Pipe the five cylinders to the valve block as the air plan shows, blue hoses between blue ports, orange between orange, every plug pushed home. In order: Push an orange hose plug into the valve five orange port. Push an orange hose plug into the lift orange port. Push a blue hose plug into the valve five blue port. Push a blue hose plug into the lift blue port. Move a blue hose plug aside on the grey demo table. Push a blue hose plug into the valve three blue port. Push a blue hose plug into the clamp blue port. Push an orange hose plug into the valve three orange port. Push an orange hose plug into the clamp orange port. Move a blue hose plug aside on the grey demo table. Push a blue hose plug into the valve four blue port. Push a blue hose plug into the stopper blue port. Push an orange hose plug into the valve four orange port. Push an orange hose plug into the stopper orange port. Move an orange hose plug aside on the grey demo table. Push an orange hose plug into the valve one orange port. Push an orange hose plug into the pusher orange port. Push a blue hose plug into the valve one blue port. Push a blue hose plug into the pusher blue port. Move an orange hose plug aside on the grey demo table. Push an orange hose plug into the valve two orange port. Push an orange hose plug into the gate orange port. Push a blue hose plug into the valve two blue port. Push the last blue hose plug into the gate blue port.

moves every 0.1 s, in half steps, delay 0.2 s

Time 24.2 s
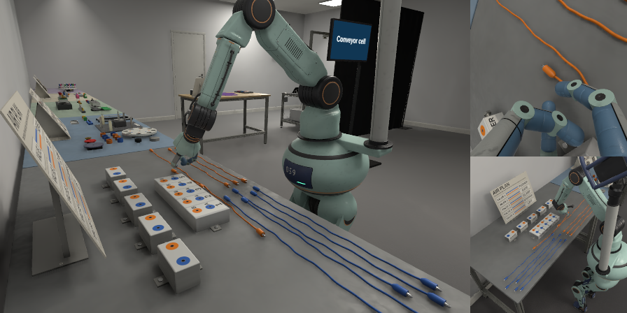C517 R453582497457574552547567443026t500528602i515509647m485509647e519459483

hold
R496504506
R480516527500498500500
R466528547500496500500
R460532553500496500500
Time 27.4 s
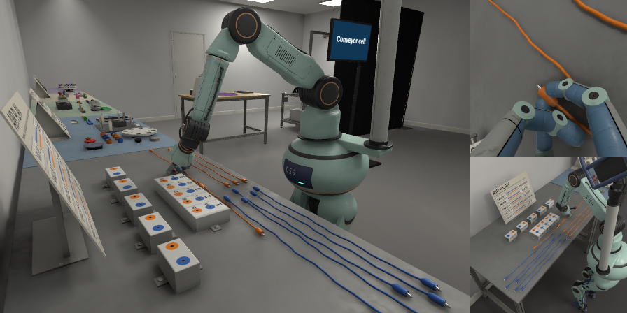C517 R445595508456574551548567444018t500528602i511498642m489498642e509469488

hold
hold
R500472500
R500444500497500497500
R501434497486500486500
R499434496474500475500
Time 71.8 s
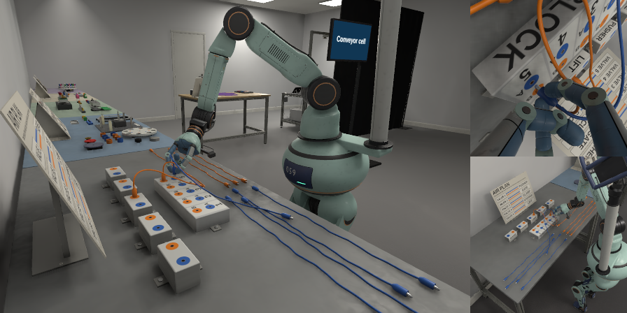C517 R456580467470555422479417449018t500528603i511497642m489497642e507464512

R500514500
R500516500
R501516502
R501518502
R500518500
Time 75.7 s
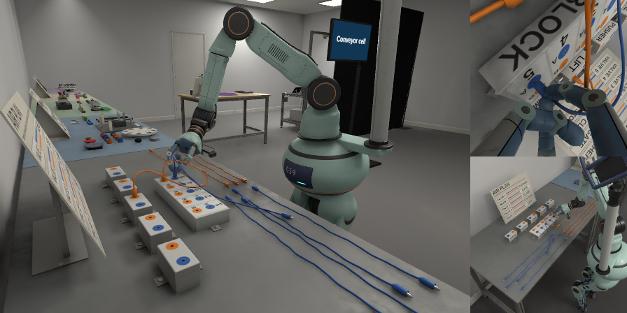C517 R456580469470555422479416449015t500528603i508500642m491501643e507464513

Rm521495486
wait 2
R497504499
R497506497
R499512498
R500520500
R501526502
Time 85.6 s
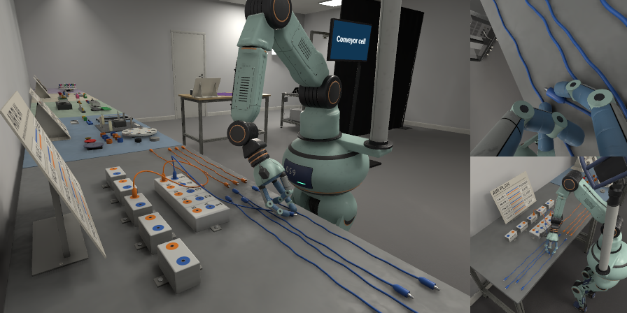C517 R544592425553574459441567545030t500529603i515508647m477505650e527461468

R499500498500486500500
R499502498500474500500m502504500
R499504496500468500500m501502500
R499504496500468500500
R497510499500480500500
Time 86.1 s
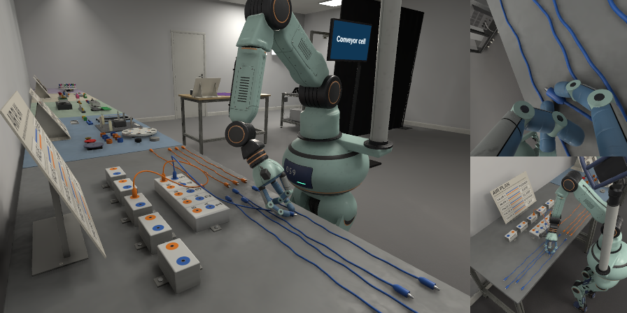C517 R544592425557574465437567539026t500529603i515508647m484508646e527463467

R500514500500492500500
R500510500
Ri500505501m499505502
Ri501509502m499508503
Ri501513503m498511504
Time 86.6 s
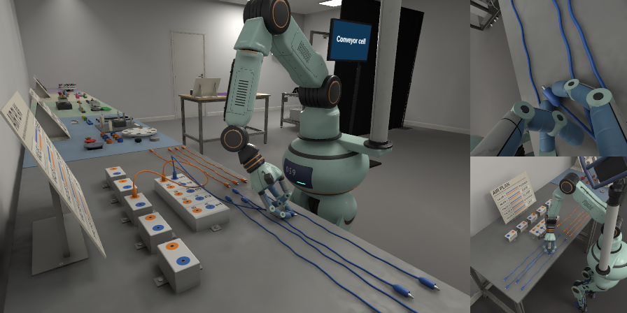C517 R544594425562574474431567528023t500528603i515505646m486505645e526466464

Ri502515503m497514504
Ri502517503m496517504
Ri494508503m506507503
Ri480493490m519493490
hold
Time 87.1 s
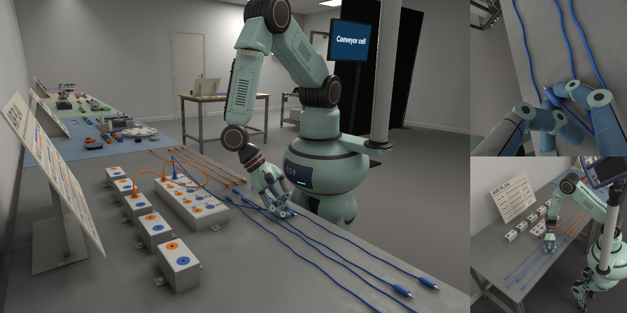C517 R544593425562574474431567528024t500528603i514507646m486507646e526465464

Ri483496490m516496490
Ri484500492m516500492
Ri485501493
Rm516501493
hold
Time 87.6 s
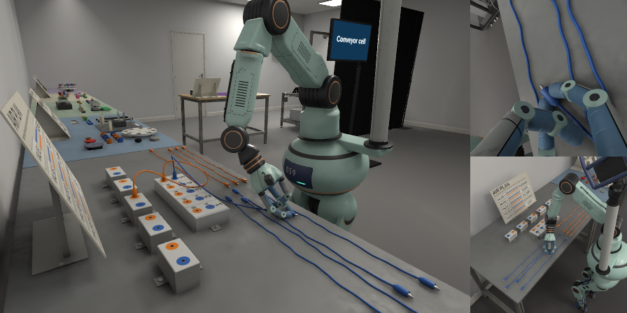C517 R544594425562574474431567529019t500528603i511503645m488502645e526466464

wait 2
Ri483494489m517494489
Ri481493487m519493487
hold
Ri481496490m518497490
Ri482498491m518499491
hold
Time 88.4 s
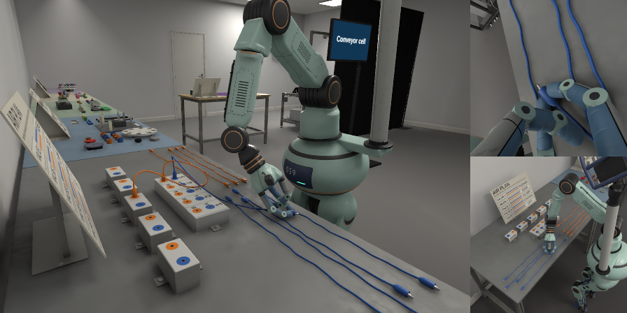C517 R544594425562574474431567529018t500529603i511499643m489499643e526466464

Ri482498490
hold
hold
Rt500500499i480496487m520496487
hold
Ri480496487
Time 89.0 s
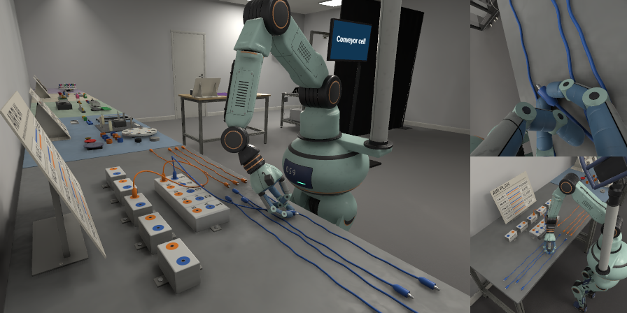C517 R544594425562574474431567529018t500529603i511499643m489499643e526466464

Ri480497488m520498488
Rt500500501
hold
hold
hold
hold
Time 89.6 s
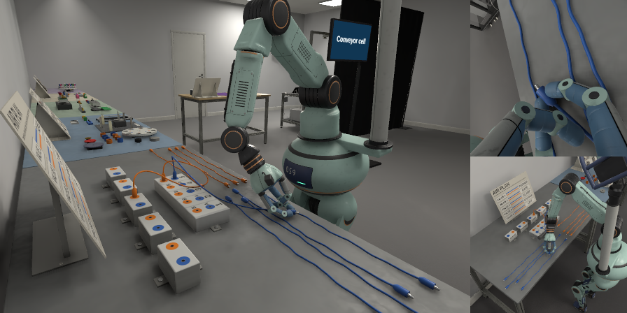C517 R544594425562574474431567529018t500528603i511498642m489497642e526466464

R500474500
R500446500501500502500
R496420499502496516500
R486404497504492533500
R464402494504488545500
R439408490506486551500
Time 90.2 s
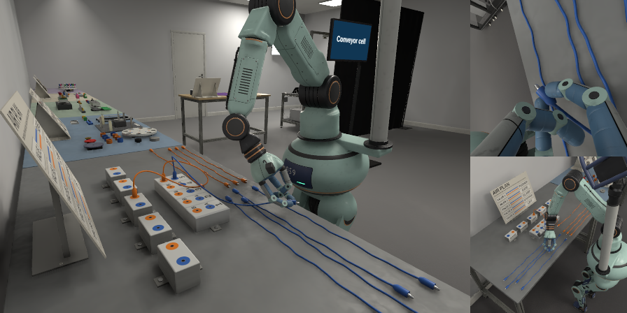C517 R544584425558578475428563528019t500529603i511498642m489497642e532457468

R421418487505486554500
R409428484505486556500
R405436486505486556500
R403440485505486556500
R403442485506486557500
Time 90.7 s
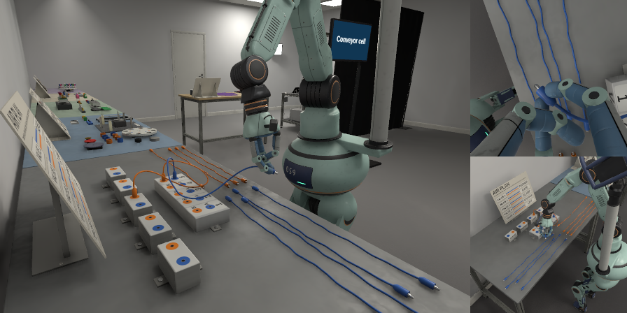C517 R526561423519597485405522520018t500528603i511498642m489497642e550438482

R402444487506486557500
R399450486506486557500
R397460487506488557500
R393470488506488557500
R390486491506486557500
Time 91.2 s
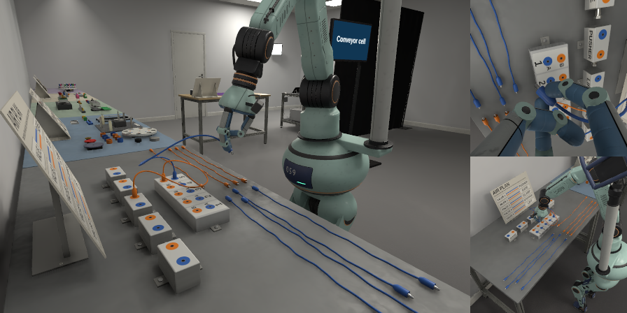C517 R498546421470595490405471508019t500529603i511498642m489497642e556435485

R395510494507486555500
R402532493506488551500
R421562493503490544500
R438590493502492533500
R451604494501496519500
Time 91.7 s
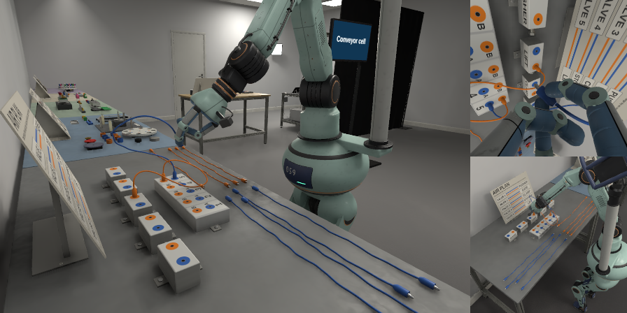C517 R468543419429570490430429494018t500528603i511498642m489497642e549441478

R459604494501498508500
R456588495
R449568493
R451548494
R457536494
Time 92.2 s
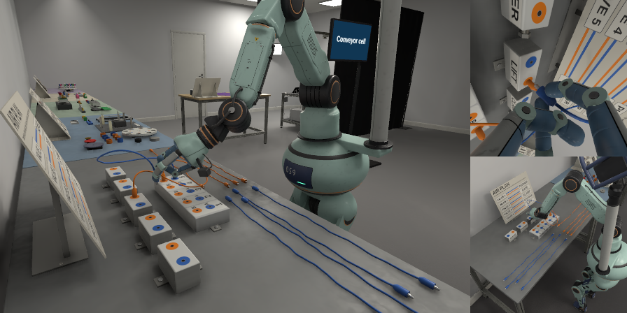C517 R454567417420558488443419491019t500529603i511498642m489497642e534459464

R473520497
R489508500
hold
hold
hold
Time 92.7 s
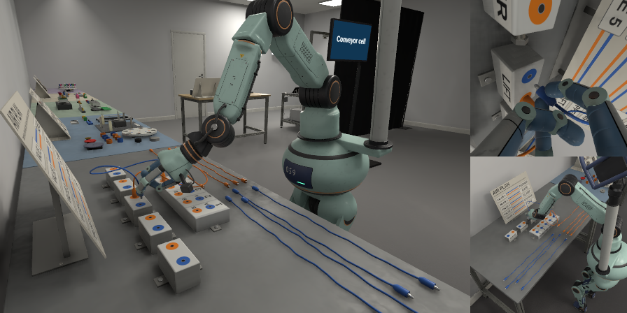C517 R444575416420558488443419491018t500528603i511498642m489497642e528467461

hold
hold
hold
hold
hold
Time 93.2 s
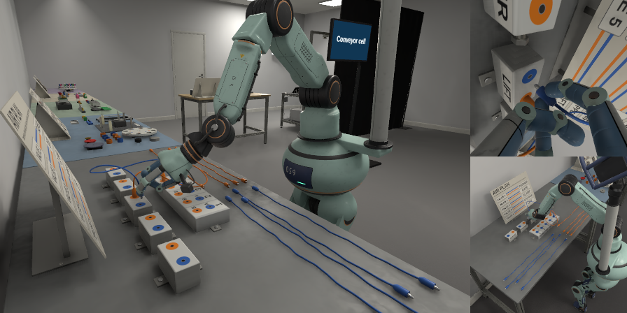C517 R445575416419558487443419491019t500529603i511498642m489497642e528467461

hold
hold
hold
R497508499502498506500
R495516498504496511500
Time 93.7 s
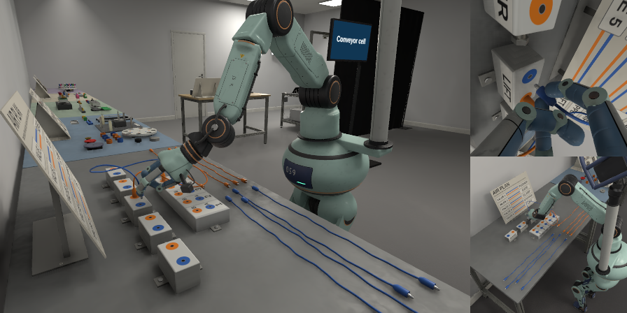C517 R445575416419558487443419491018t500528603i511498642m489497642e528467461

R497512497503496509500
R499504498
R500500500
hold
hold
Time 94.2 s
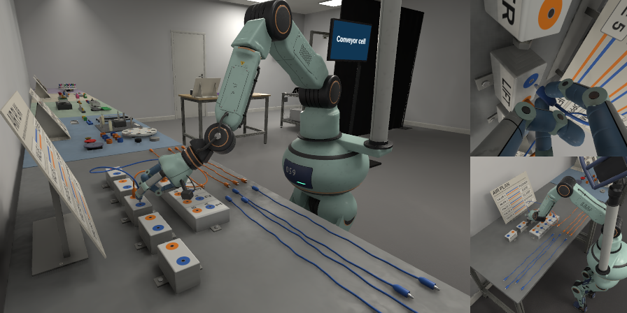C517 R444577415417554487448416488019t500529603i511498642m489497642e527470460

hold
R500504500
R500508500
R500512500
R500516500
R500518500
R501520502
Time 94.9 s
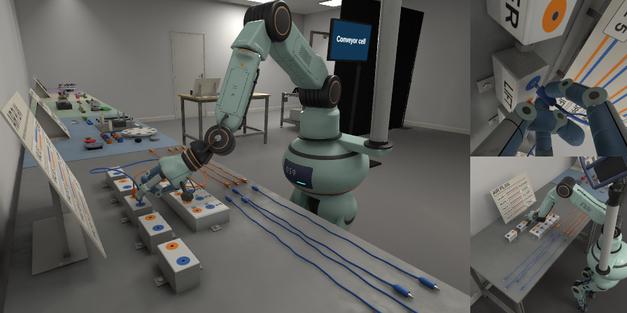C517 R444578415417554487448416488018t500529603i511498642m489497642e526471459

R501518502
hold
R498506501
R498500501
R498500501
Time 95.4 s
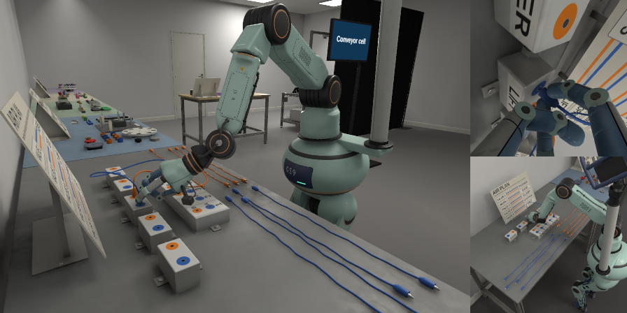C517 R444580415416553487448415488018t500529603i511501642m489499642e525473458

hold
hold
Rt500500498i498501497m501502498
Rt500500499i509506499m490506499
Ri509506499
Rt500500501i510506498m491506498
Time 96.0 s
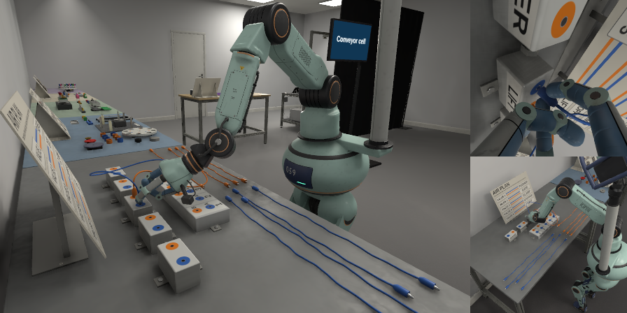C517 R444580415417553487448416488019t500529602i512500642m488498642e526472458

Ri503504503m496505503
Ri497503504m503504504
Ri493500503m508501503
Ri495501503m506501503
hold
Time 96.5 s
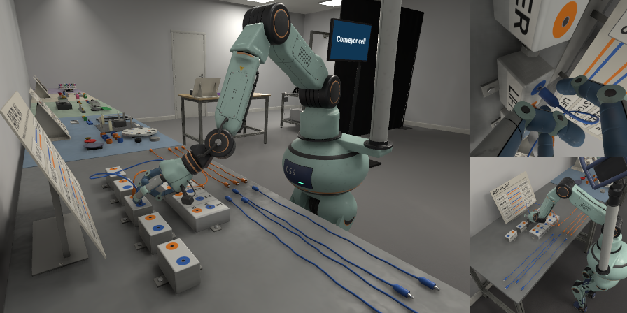C517 R444580415417554487448416488033t500529602i520508643m479507643e526472458

Ri499501502m501501502
hold
hold
R509488501
R516480503
R511484502
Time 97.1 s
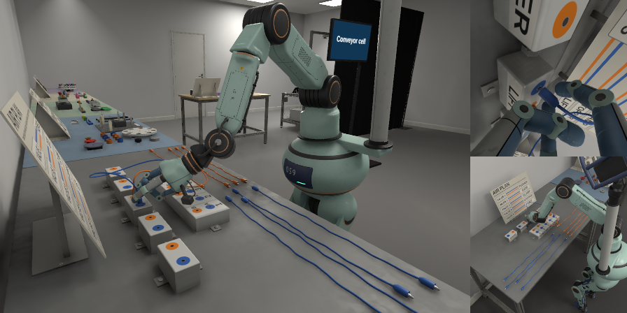C517 R444580415417554487448416488026t500529602i515509646m485509646e526472458

hold
R500500500
hold
Ri492495500m510495499
Ri480489487m520489487
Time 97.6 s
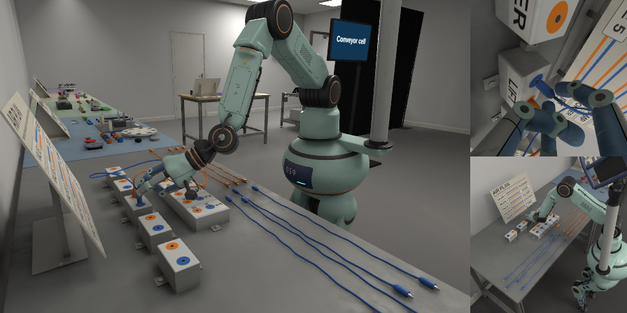C517 R446577416417554487448416488026t500529602i515509646m485508646e527469459

Ri480489487m520489487
Ri481489485m519489485
Ri480492485m520492485
Ri479494485m521493485
hold
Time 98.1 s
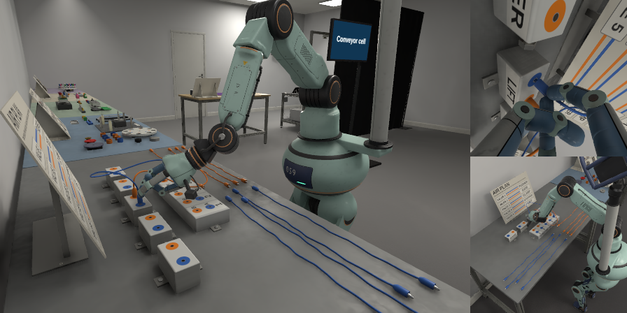C517 R446577416416553487448415488014t500529602i508501643m492502643e527469459

Rt500500499i480495486
Rm521494485
hold
hold
hold
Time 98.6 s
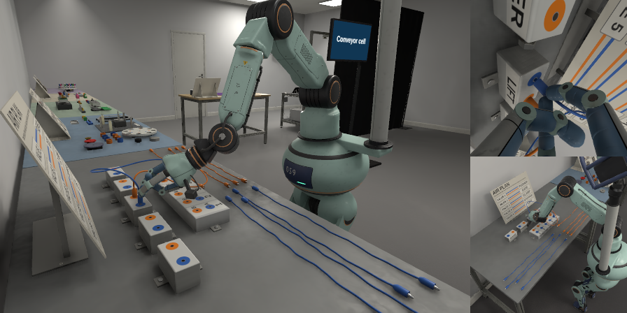C517 R446577416416553487448415488014t500529602i508501643m491501643e527469459

hold
R501506497
R501508497
R501516497
R504524499
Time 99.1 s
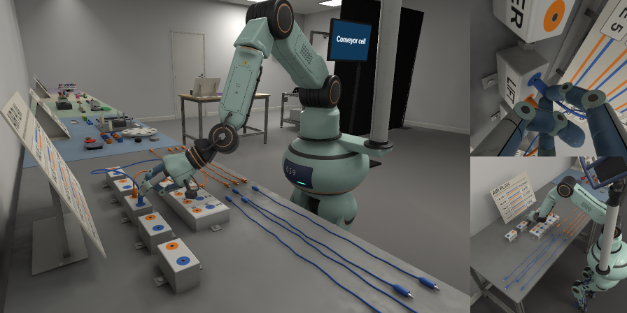C517 R446577416416553487448415488014t500528602i507501642m491501643e528469459

R506528500
R504532501
R502530499
R503524501
R502514499t500500501
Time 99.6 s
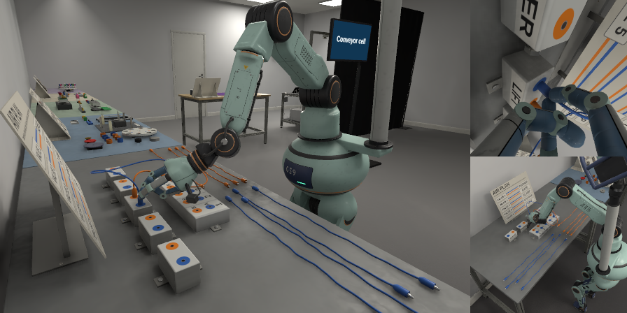C517 R447579415416552487449415488017t500529601i507507643m491506644e527471458

R497504499
R497502499
Ri481491486m522490484
Ri481493486m522492485
Rt500500499
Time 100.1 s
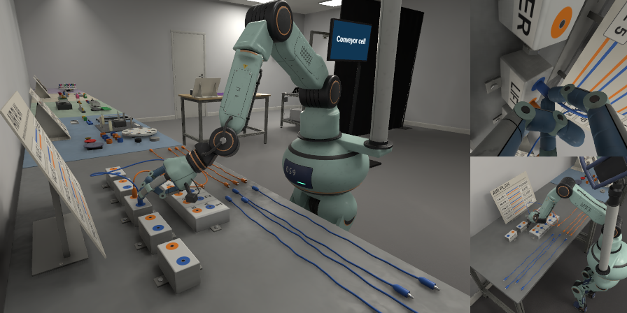C517 R446579415416553487449415488015t500529602i507504643m491504643e527471458

hold
Ri499501497m505499495
Ri510506499m490506499
Rt500500501
Ri512506500m489504498
Ri505502503m495502502
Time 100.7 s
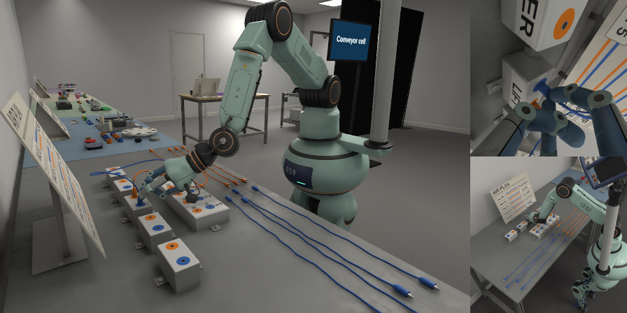C517 R447579415416553487448416488021t500529601i511507641m488507642e527471458

Ri500500504m501500504
Ri496498503m505498503
Ri497498502m504499502
Rm503499501
Ri499499501
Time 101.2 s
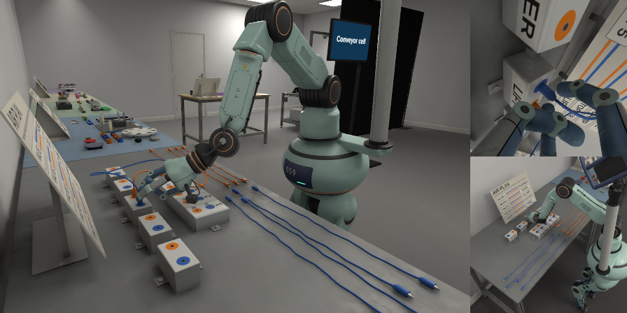C517 R447580415417554487448416488028t500529602i516510645m483509645e527471458

Rm501500501
hold
hold
R530480506
R557456511
R557426509
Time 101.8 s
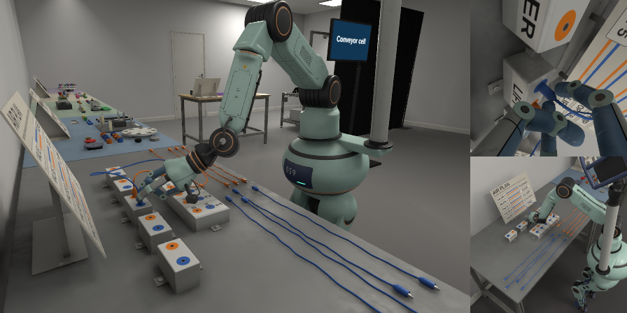C517 R447579416417554487448416488026t500529602i515509646m485509647e527471458

R541408506
R520404503
R504416501
R499448498
hold
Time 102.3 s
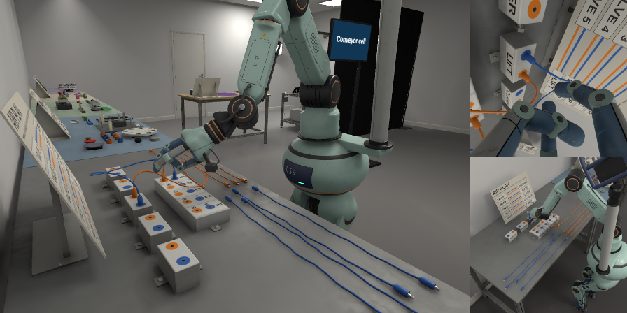C517 R458558417417553487448416488026t500529602i515508646m485509647e538454465

hold
R500500500
R503494501
R511468507504496499500
R524442514511490496500
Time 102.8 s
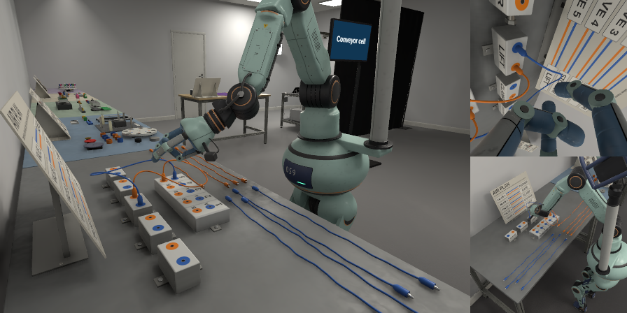C517 R458553417417554487448416488026t500529602i515508646m485509647e541451468

R554450536532476488500
R579476554553460481500
R590494561562452477500
R593502562564450477500
R592508560563452475500
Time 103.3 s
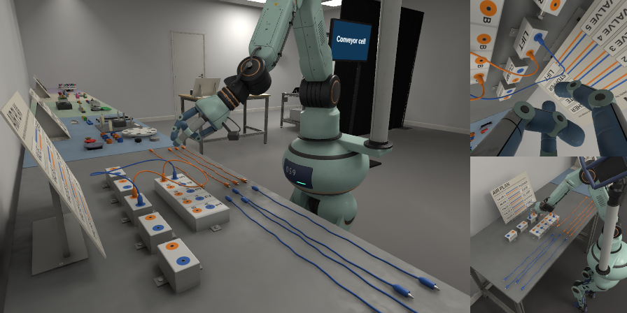C517 R472544426426566487446430453026t500529602i515508646m485509647e550439480

R594512559565452474500
R593516557567452473500
R592520558568452475500
R592528558567452473500
R591538556567452473500
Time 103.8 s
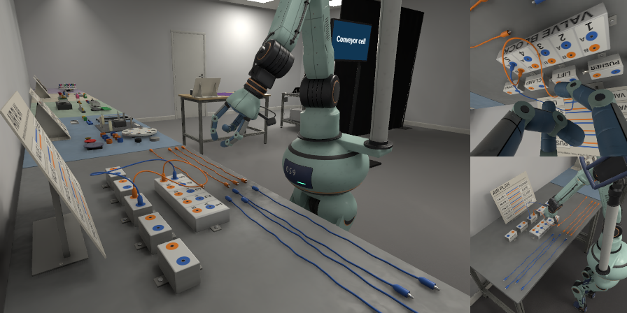C517 R498547442447585504469485406026t500529602i515508646m485509647e561432492

R583558553567452473500
R572574546566452476500
R555588535566452476500
R541596523561454475500
R530594517552462479500
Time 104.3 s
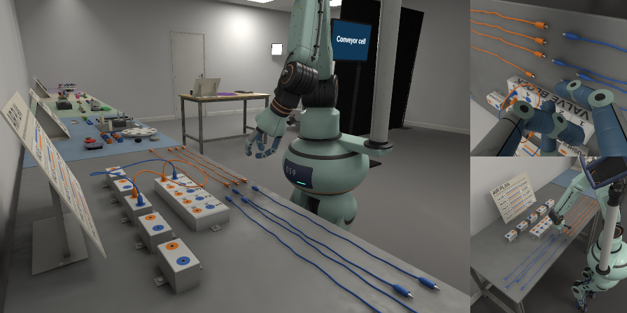C517 R521562456459584535517545412026t500529602i515508646m485509647e561435482

R522584513539472486500
R517568511521484492500
R512552509
R506528504499500498500
R503510501
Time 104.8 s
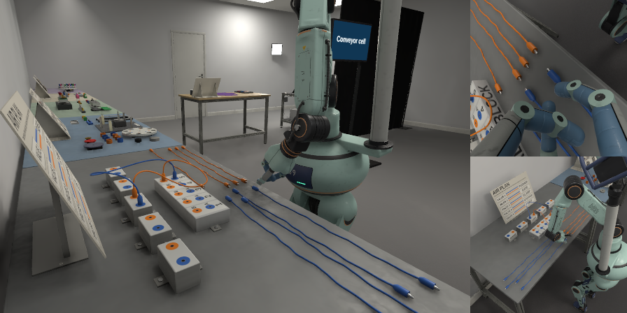C517 R528584460459574553545567442026t500529602i515508646m485509647e556454455

hold
hold
R488504513500504500500
R475508526500510500500
R471510532500512500500
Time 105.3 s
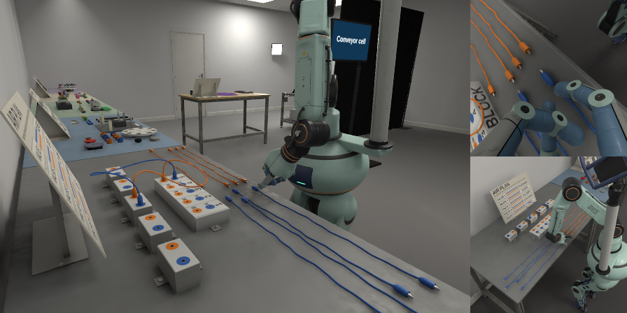C517 R528586461459574553545567441026t500529602i515508646m485509647e555456453

R472512529500510500500
R483518517
R496526506
R501528502
R500524500
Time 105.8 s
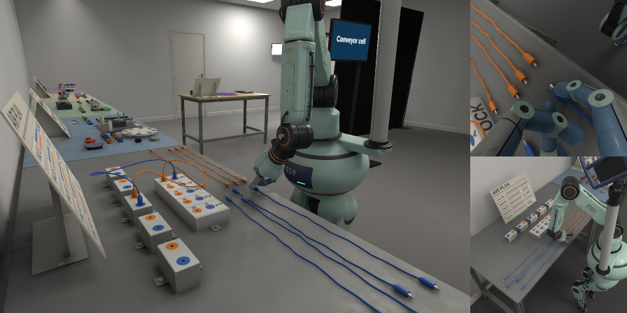C517 R522590468464574556541567438026t500529602i515508646m485509647e548458454

R500514500
Ri501503502m499504502
Ri502507503m498508503
Ri502510504m497511504
Ri491502501m509502501
Ri479492487m521492487
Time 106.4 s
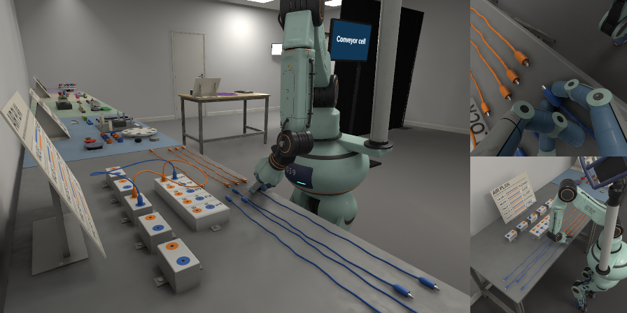C517 R522594467463574556541567438023t500529602i514505646m486505646e547462451

hold
Ri482495488m518496488
Ri483499491m517500491
Ri484500492m516501492
hold
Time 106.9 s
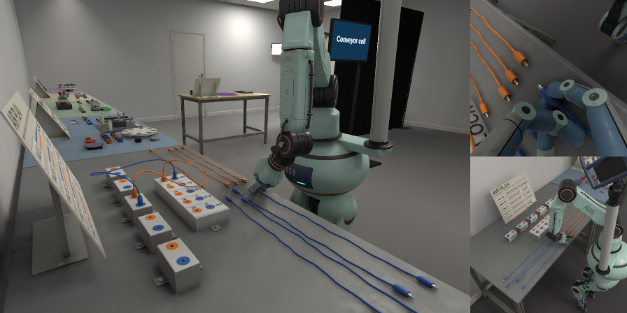C517 R522594468464574556541567438018t500529602i511500644m489500644e547463451

hold
hold
hold
Rt500500499i488498496m512498496
Ri480493487m520493487
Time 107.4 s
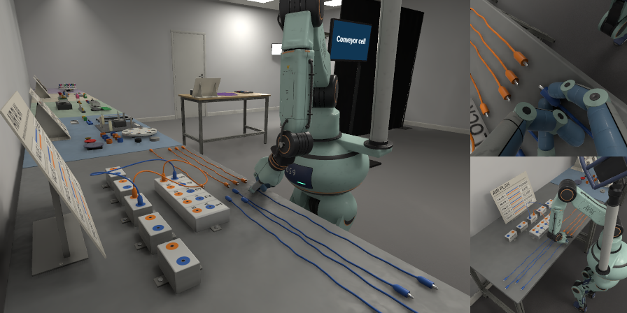C517 R522594468464574556541567438018t500529603i511502644m489502644e547463451

Rm520493486
Rt500500501i480495487m520495487
Ri481498489m519498489
Rm518500490
hold
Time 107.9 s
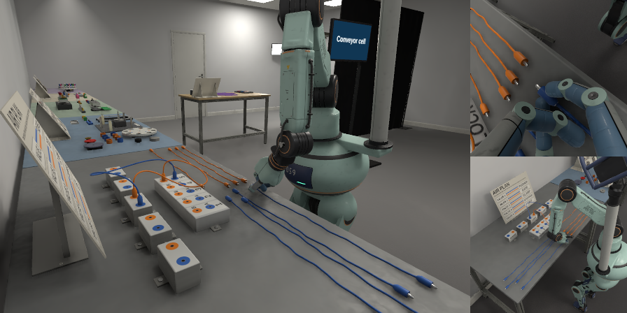C517 R522594468464574556541567438018t500529602i511498643m489498642e547463451

hold
hold
hold
Rt500500499i487501496m514500495
Ri480496487m521496486
hold
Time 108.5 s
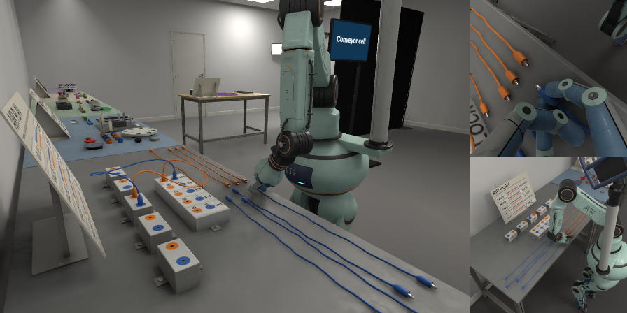C517 R522594468464574556541567438018t500529603i511498643m489498642e547463451

hold
Rt500500501i480498488m520498488
hold
hold
hold
hold
